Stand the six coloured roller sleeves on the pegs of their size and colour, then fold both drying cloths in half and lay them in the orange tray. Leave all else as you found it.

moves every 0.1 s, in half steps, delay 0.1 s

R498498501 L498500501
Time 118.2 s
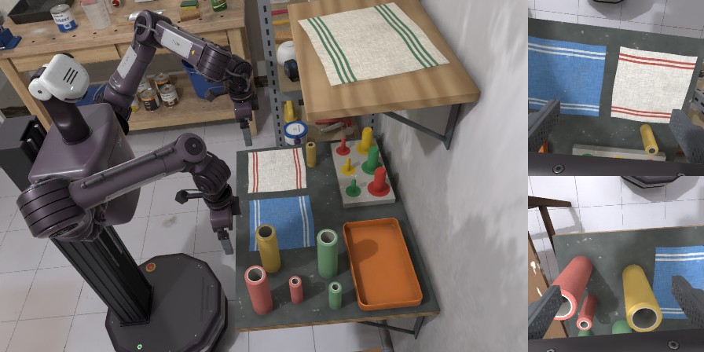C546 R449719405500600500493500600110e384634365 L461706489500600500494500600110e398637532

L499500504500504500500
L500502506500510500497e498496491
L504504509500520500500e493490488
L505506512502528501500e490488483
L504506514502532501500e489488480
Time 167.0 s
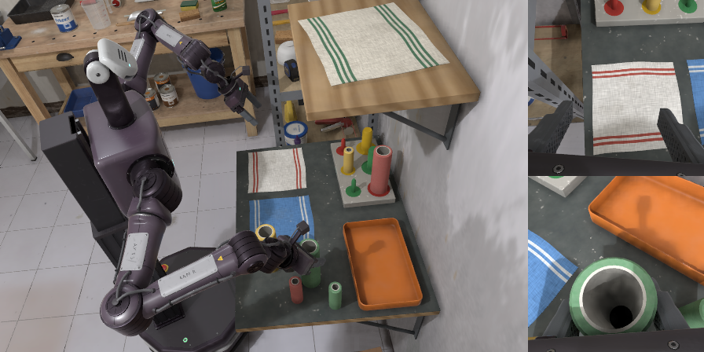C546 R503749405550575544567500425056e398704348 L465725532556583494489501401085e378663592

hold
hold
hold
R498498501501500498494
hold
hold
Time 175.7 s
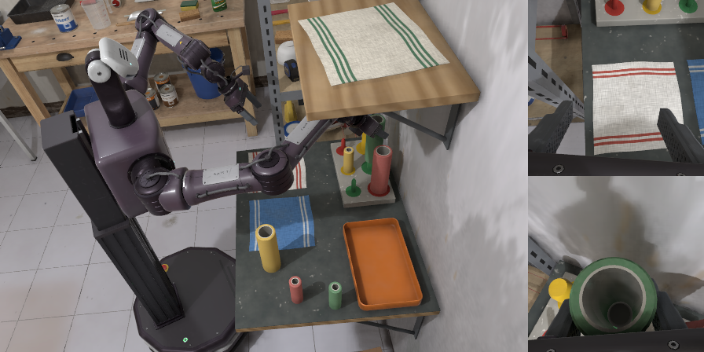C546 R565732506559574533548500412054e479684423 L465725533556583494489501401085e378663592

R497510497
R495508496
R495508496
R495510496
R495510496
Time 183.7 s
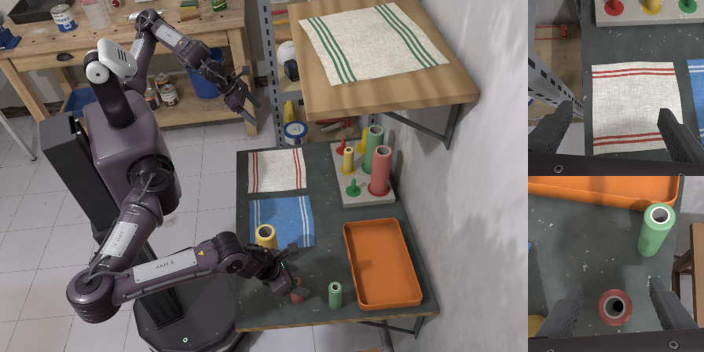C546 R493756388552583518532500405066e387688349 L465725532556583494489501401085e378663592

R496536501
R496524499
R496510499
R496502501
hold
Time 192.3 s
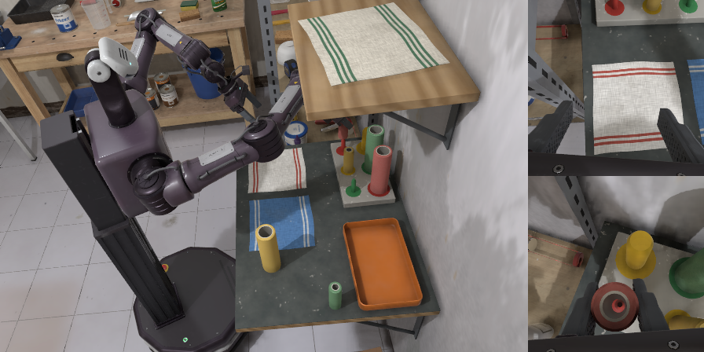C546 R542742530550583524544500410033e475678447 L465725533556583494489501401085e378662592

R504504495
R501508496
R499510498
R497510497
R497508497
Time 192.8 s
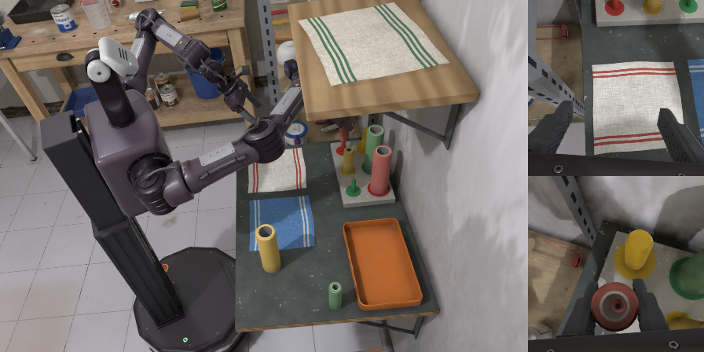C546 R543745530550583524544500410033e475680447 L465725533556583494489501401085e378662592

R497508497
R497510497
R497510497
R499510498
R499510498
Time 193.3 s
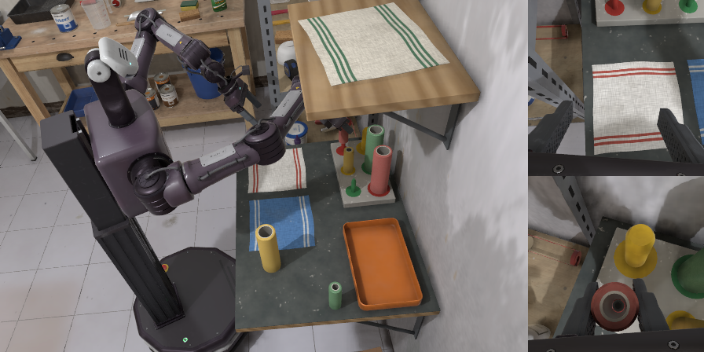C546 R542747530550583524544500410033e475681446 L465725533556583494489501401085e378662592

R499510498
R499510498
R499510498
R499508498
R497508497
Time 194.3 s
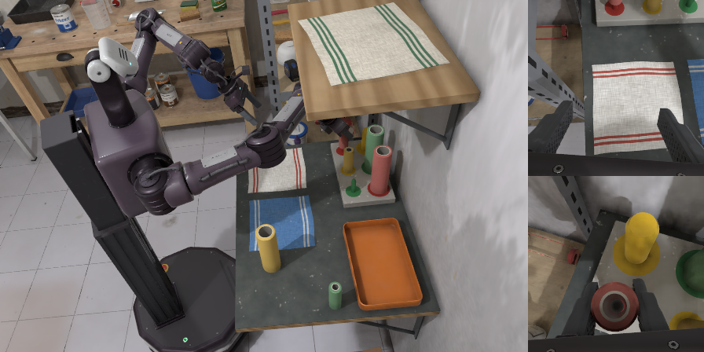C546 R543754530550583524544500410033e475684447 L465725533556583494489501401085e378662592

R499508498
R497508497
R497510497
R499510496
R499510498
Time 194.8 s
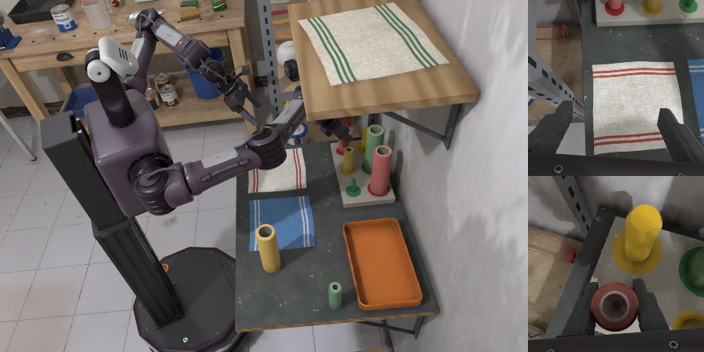C546 R543757530550583524544500410033e476686447 L465725533556583494489501401085e378662592

R499510498
R499508498
R499506498
R499504498
hold
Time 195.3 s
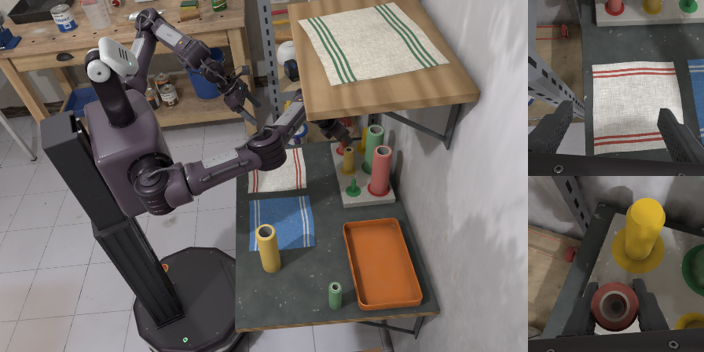C546 R543759530550583524544500410033e476687447 L465725533556583494489501401085e378662592

hold
R499502496500500500523
hold
hold
hold
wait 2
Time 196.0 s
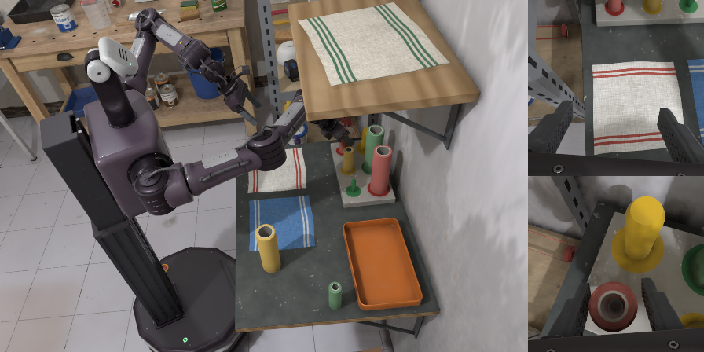C546 R543760530550583524544500410056e476688447 L465725533556583494489501401085e378662592

hold
hold
hold
R493482496
R485462496
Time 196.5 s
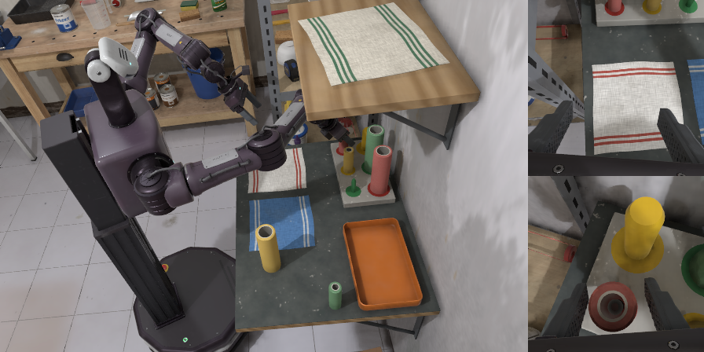C546 R543760530550583524544500410056e476687447 L465725533556583494489501401085e378662592

R476436491
R469420485
R463418470
R455430454
R455450439
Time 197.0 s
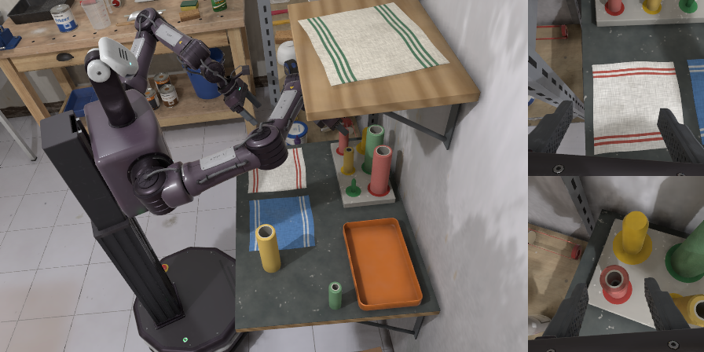C546 R535741525551583524544500410056e477678440 L465725533556583494489500401085e378662592

R460466430
R462474422
R461478418e496488420
R466484415e488478419
R473492413e484484418
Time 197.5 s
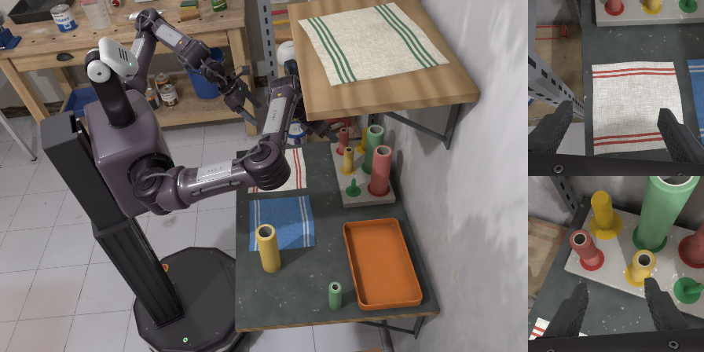C546 R525732505551583525544500410056e477673418 L465725533556583494489501401085e378662592

R483498408e483500416
R492502406e480512413
R496500405e475516416
R494500405e470518418
R493496408e464516423
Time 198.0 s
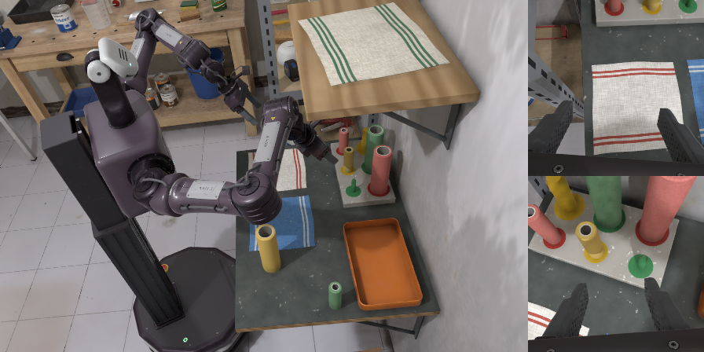C546 R522732480551583524544500410056e472673394 L465725532556583494489501401085e378662592

R495492411
R495494411
R497496410
R497498410
R495498411
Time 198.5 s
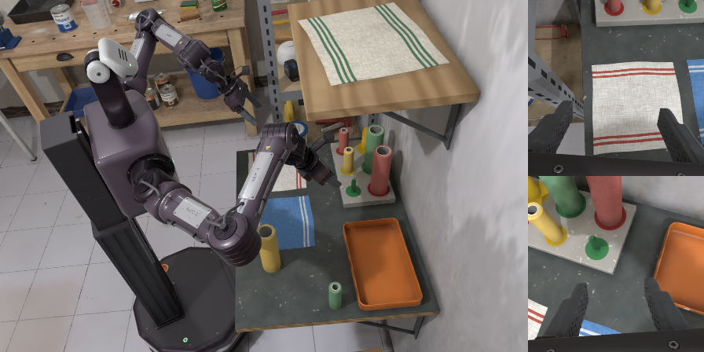C546 R521731455550583524544500410056e459679372 L465725532556583494489501401085e378662592

R495500411
R496500413
R496498413
R497496412
R493500408500502500500
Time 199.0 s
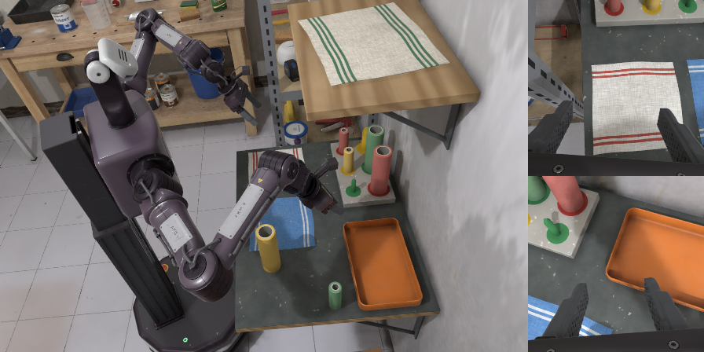C546 R521731430550583524544500410056e443689358 L465725532556583494489501401085e378662592

R492502406500502500503
R492508406500504500500
R493512408500508500505
R493516410500512500500
R494518413500514500503
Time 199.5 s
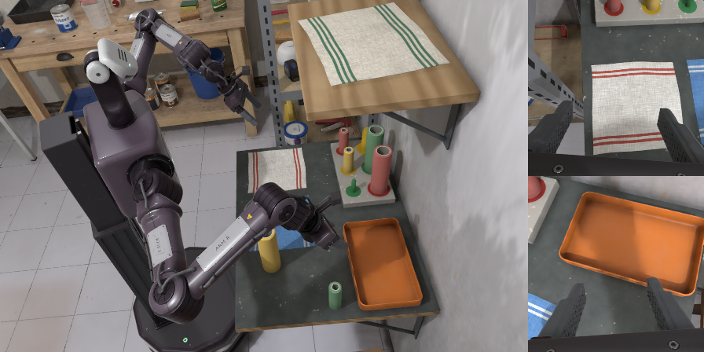C546 R519733404551583522540500408061e427697351 L465725532556583494489501401085e378662592

R496522413500516500500e457502492
R496524415498516499500e455492491
R494518436498512499500
R493510460
R497500482500504500500
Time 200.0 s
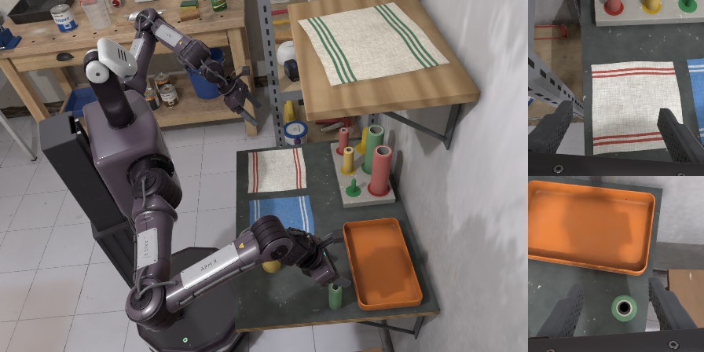C546 R519739383554583516528500404064e414698348 L465725532556583494489501401085e378662592

hold
hold
R497498503
hold
hold
R497498503
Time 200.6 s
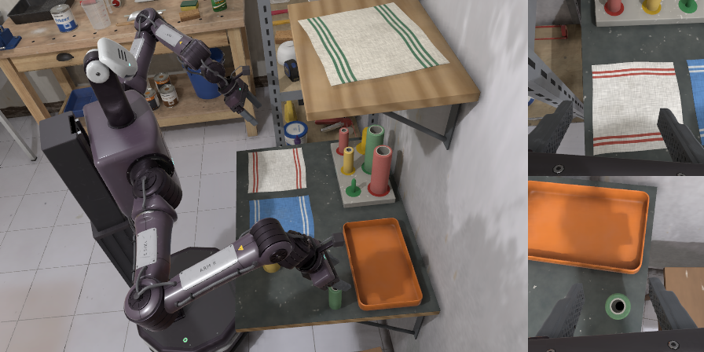C546 R519740382554583515527500404064e414698348 L465725532556583494489501401085e378662592

R496498505
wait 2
R498496501
hold
R498502501
R498514501
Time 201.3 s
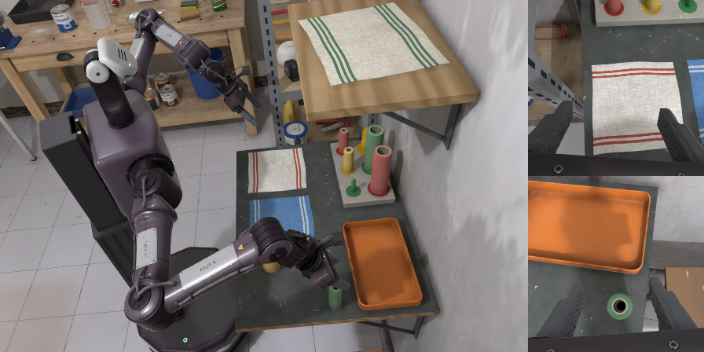C546 R519740383554583515527500404064e414698348 L465725532556583494489501401085e378662592

R499528502
R499542502
R498554501
R496558499
R496558499e498506501
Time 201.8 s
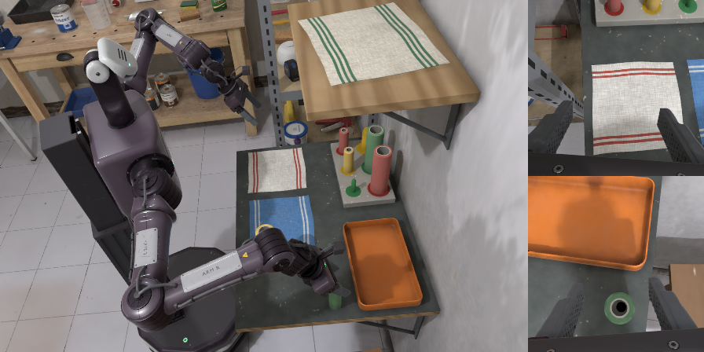C546 R519751383553583515527500404064e412698348 L465725532556583494489501401085e378662592

R499560498
R499554498
R494538498
R496520501
hold
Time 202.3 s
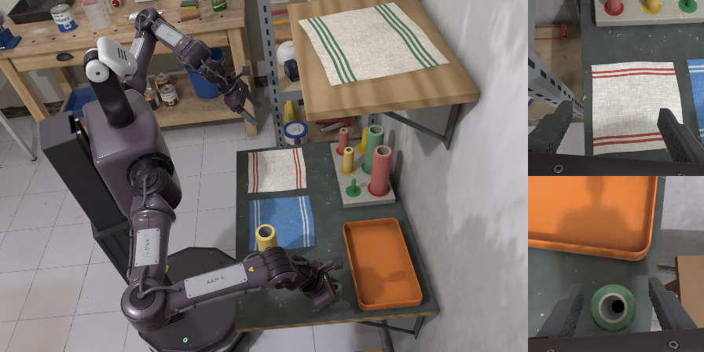C546 R519765382553583515527500404064e411698348 L465725532556583494489501401085e378662592

hold
hold
R496498501500500500494
hold
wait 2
R498498501500500500494
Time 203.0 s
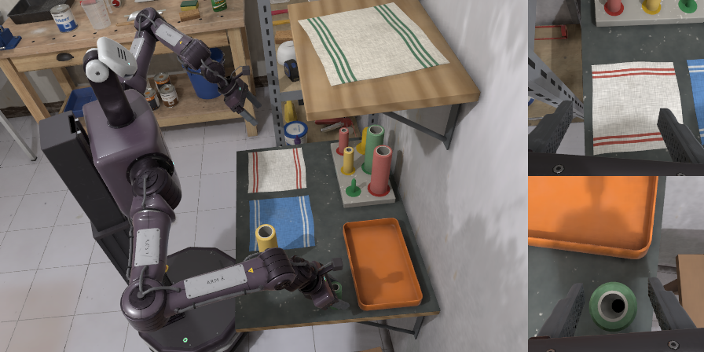C546 R518765382554583515527500404058e411698348 L465725532556583494489501401085e378662592

hold
R498498499500500500494
hold
R498498501500500500494
hold
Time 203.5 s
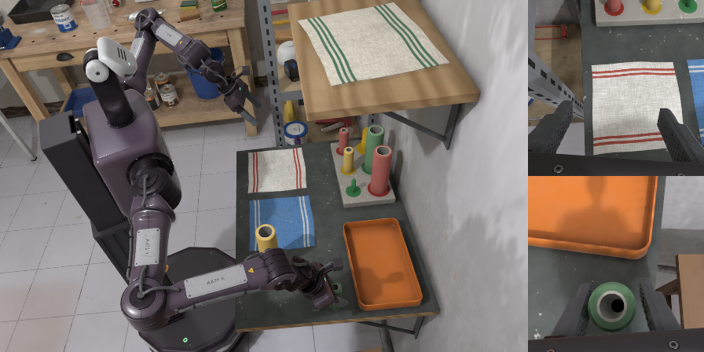C546 R518766382553583515527500404046e411698348 L465725532556583494489501401085e378662592

R498496501498500499494
hold
R498498501501500498494
hold
hold
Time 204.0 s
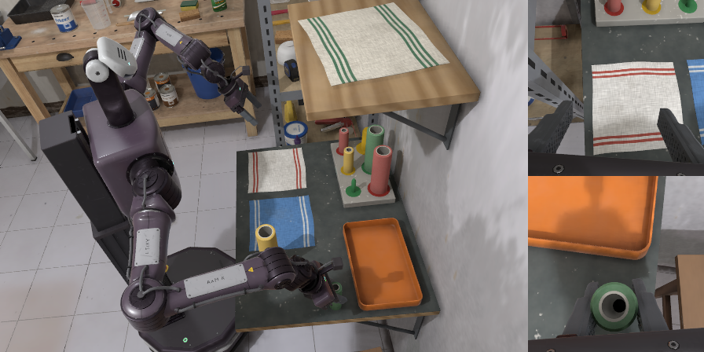C546 R519765382554583515527500404032e411698348 L465725532556583494489501401085e378662592

hold
R498500501500500500494
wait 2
R500480500
R502458501
R503430503e512504501
R505412510500498500500e520504502
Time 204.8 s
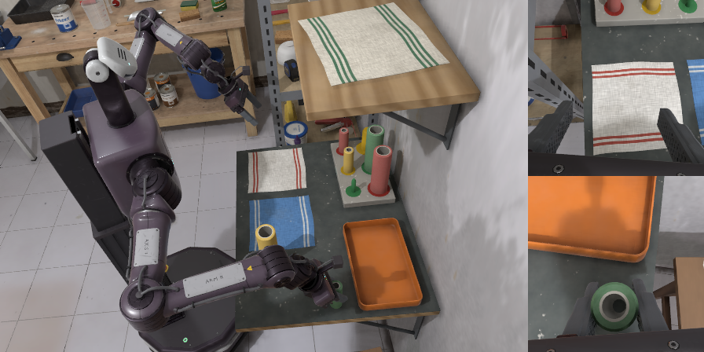C546 R519761382554583515527500404032e411698348 L465725532556583494489501401085e378662592

R510410524e536498504
R518418539499496502500
R526436560500494500500
R530456577500492500500
R527470585500492500500
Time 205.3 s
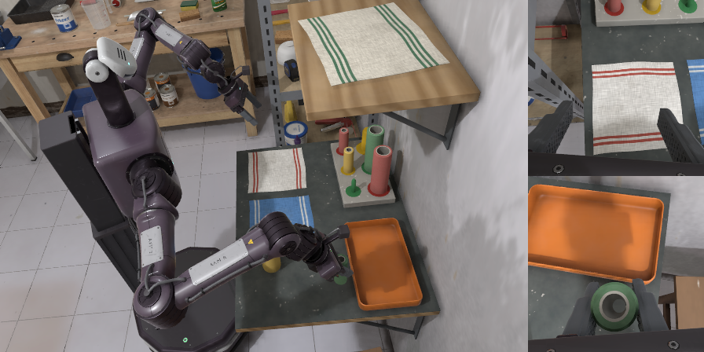C546 R523740390553583517530500405032e420696349 L465725532556583494489501401085e378662592

R525480586500492500500
R524488588501494498500
R524492590501496498500
R523494592
R521496594
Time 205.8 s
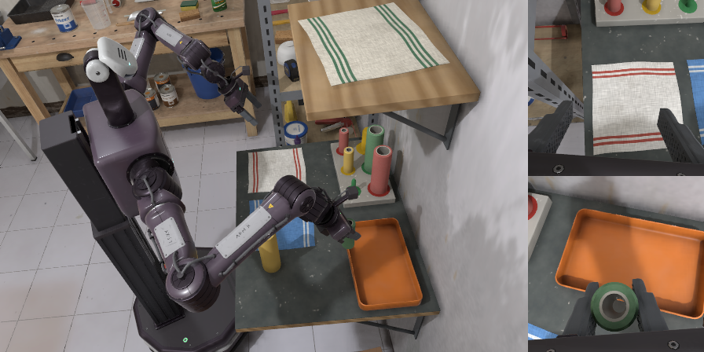C546 R531735414552583520536500407032e438691355 L465725532556583494489501401085e378662592

R519498593
R516500594500502500500
R514502594
R514502594501502498500
R516500594501502498500
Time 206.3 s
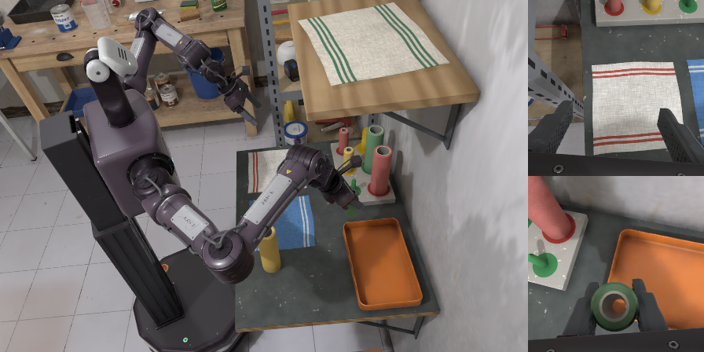C546 R537736440552583519535500406032e457687368 L465725532556583494489501401085e378662592

R516500594500502500500
R516502594500502500500e552482580
R517502592
R517504590501502498500
R517510584
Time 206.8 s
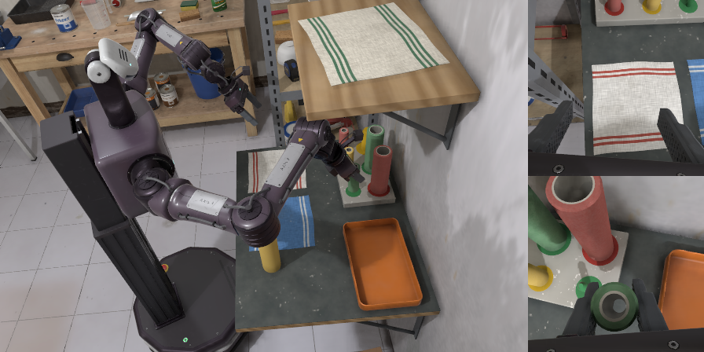C546 R542737466552583519533500406032e471683388 L465725532556583494489501401085e378662592

R512520560
R506524529
R502514509
hold
hold
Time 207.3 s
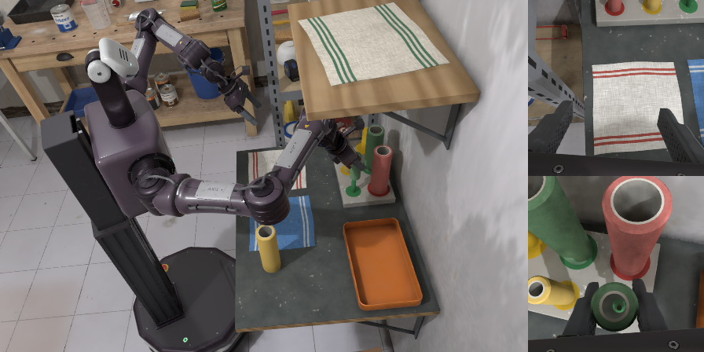C546 R545742480553583518532500405032e476684401 L465725533556583494489501401085e378662592

R496500499
hold
R496502499
R492504498
R492506498
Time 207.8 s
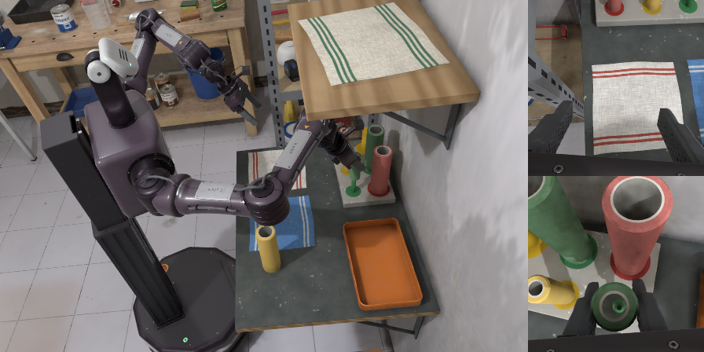C546 R545742480553583518533500405032e476684400 L465725532556583494489501401085e378662592

R496508499
R498508501
R498508501
R498508501
R496510499
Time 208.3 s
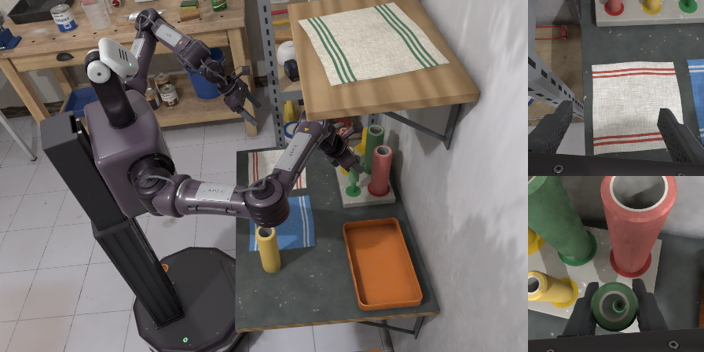C546 R544745480553583518533500405032e476685400 L465725532556583494489501401085e378662592

R496510499
R498510499
R498510499
R498508501
R498508501
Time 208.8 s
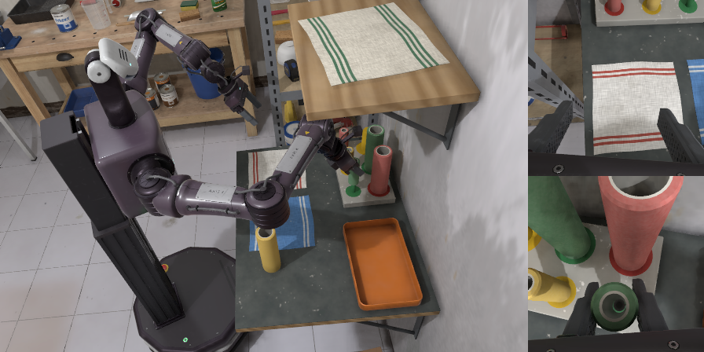C546 R544748480553583518533500405032e476686400 L465725532556583494489501401085e378662592

R498508499
R496510499
R496510499
R498510499
R498508499
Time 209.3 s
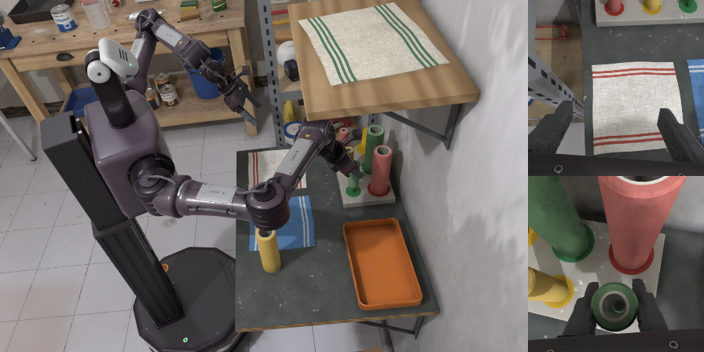C546 R544751480553583518533500405032e476688400 L465725532556583494489501401085e378662592

R496508499
R496510499
R496512499
R496510499
R494510498
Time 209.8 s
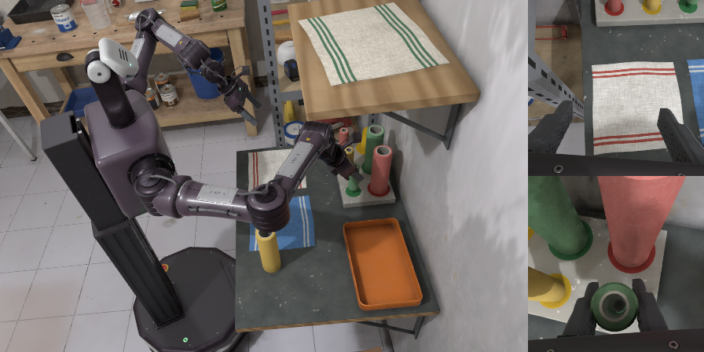C546 R544754480553583518533500405032e476689400 L465725532556583494489501401085e378662592

R494510498
R494510498
R494510498
R494510498
R494510500
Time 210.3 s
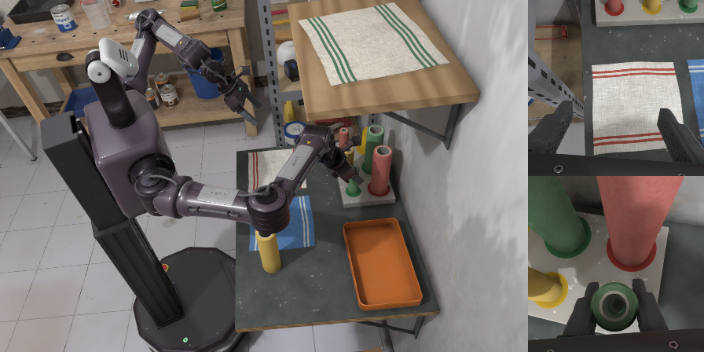C546 R544758480553582519533500405032e476690399 L465725532556583494489501401085e378662592

R494508500
R496506501
hold
hold
hold
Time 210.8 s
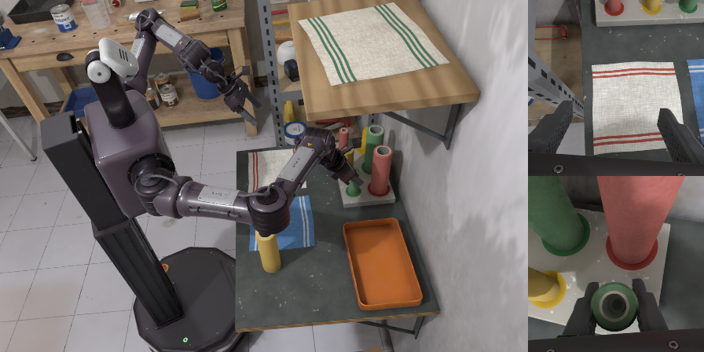C546 R544759480553583518532500405032e476691400 L465725532556583494489501401085e378662592

R494500500499500502524
hold
hold
R494500500500500500500
hold
hold
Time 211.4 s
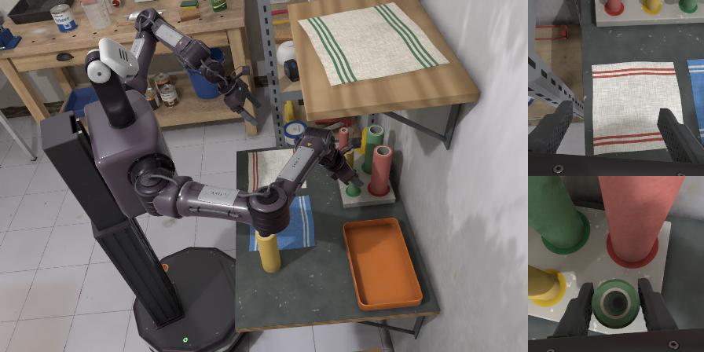C546 R544760480553583518532500405051e477691400 L465725532556583494489501401085e378662592

hold
hold
R496490499
R488474497
R481450492
R477428487
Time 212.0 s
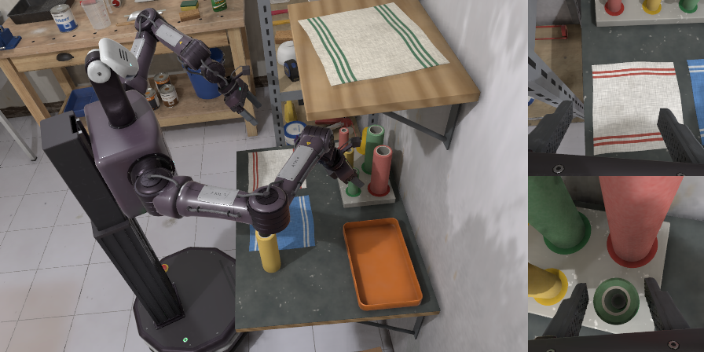C546 R543757480553583518532500405056e476690399 L465725532556583494489501401085e378662592

R471418477500502500500e494466486
R467420463499504502500e486462475
R471430444499506504495e481468465
R478450425499510504500e473464457
R482464413499512504494e465458450
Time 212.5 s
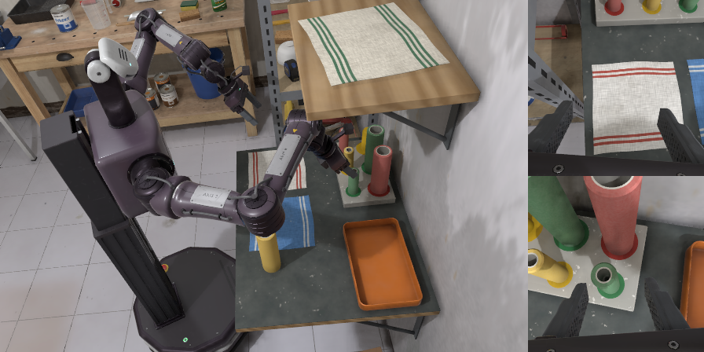C546 R536737471552583517530500405056e472682391 L465725532556583494489501401085e378662592

R481472409498512506500e461466449
R479472408498512506495e460476451
R477472408498512506500e456476452
R480476419499510504500e460484459
R487484444499508504500
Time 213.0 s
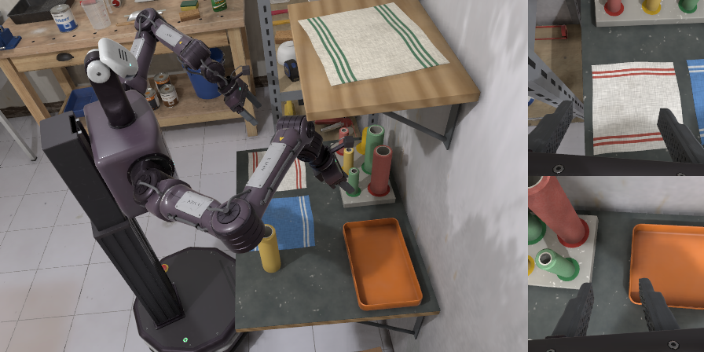C546 R531729446550586510519501402045e460673375 L465725532556583494489501401085e378662592

R492492469
hold
R496498499
hold
hold
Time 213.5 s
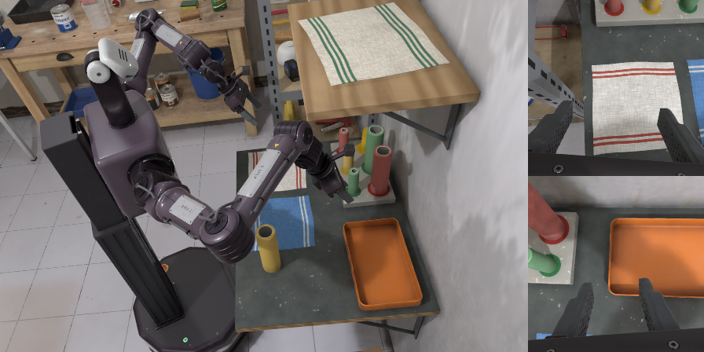C546 R530727438549587508515501401045e456674371 L465725532556583494489501401085e378662592

hold
hold
B500500492
B500500478
B500500462
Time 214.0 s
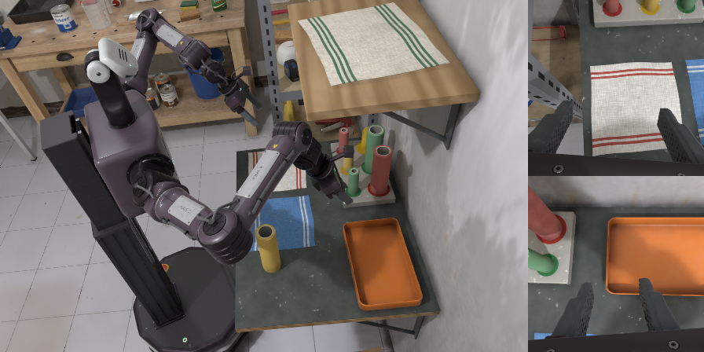C546 R528727434549587506512500401045e454674368 L467725530556583492486501401085e381662591

B500500449
B500500439
B500500434
B500500433
B500500437
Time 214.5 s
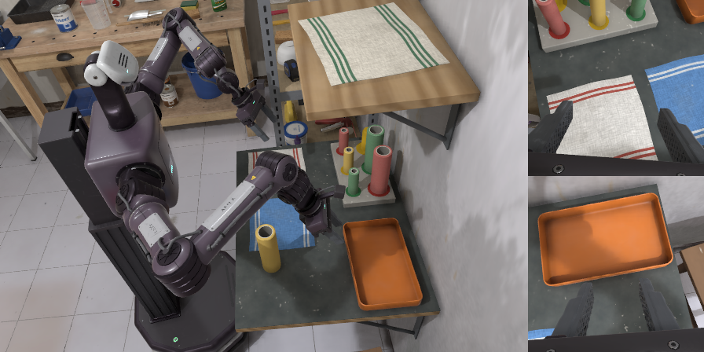C546 R518727401549587496492500400045e435674354 L478725507553583481466501406085e403662587

B500500446
B500500458
B500500473
B500500489
hold
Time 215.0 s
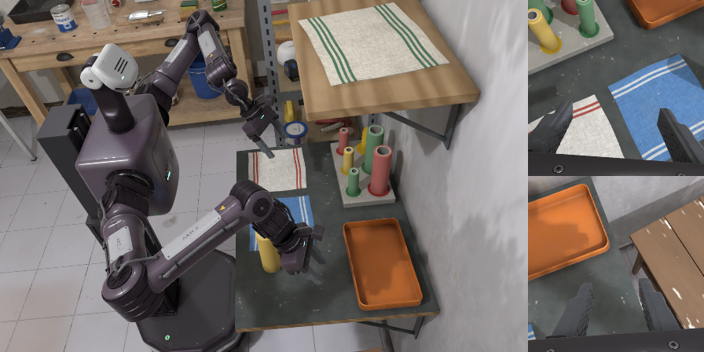C546 R506727377548587489476501403045e413674344 L483725489549583473451501413085e425662578

hold
L496498484500502500500 B500500500
L493498460
L489498436500504500500
L488496419499506498500
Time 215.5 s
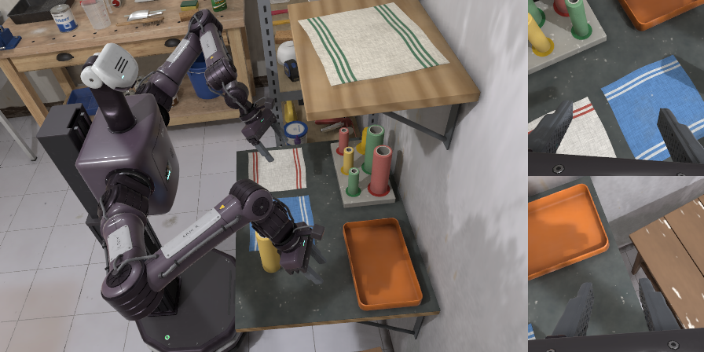C546 R506727377548587488476500403045e413674344 L482725483549583473450501413085e428661574

L486498413499508498500
L485500410498508499500e541476424
L485500410498508499500
L485498410499508498500
L488500413499506498500
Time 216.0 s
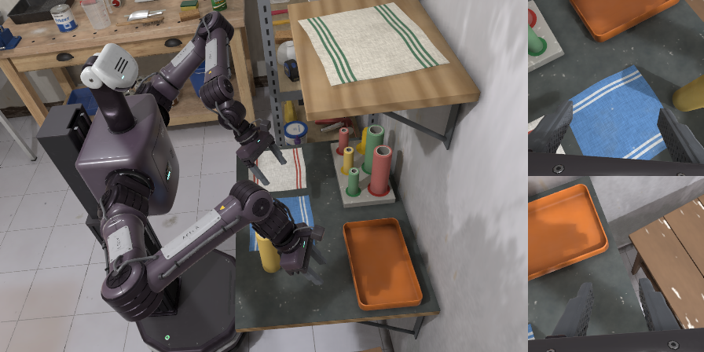C546 R506727377548587488476500403045e413673344 L479725458548582469444501417085e439654555

L490500414498506499500
L489500416498508499500e517494422
L487498415498508499500
L485498414499508498500
L483502416499508498500
